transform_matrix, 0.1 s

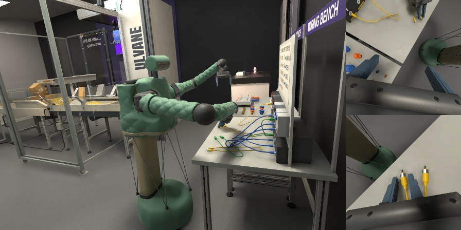R 542 114 867, -48 32 -82, 56 83 0, 24. L 517 460 1164, 13 -40 -91, -95 -32 0, 110. Base. Camera 860 -1398 1374, -42 87 -24, 91 41 -10
right matrix: -0.676 0.560 -0.479 0.542 0.459 0.828 0.321 0.114 0.576 -0.003 -0.817 0.867; gripper: 0.024
left matrix: 0.288 -0.948 0.133 0.517 -0.859 -0.317 -0.401 0.460 0.423 0.001 -0.906 1.164; gripper: 0.110
base: 0.000 0.000 0.000

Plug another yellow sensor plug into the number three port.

right matrix: -0.676 0.560 -0.478 0.543 0.460 0.828 0.320 0.114 0.576 -0.003 -0.818 0.866; gripper: 0.000
left matrix: 0.288 -0.948 0.133 0.517 -0.859 -0.317 -0.402 0.460 0.423 0.002 -0.906 1.164
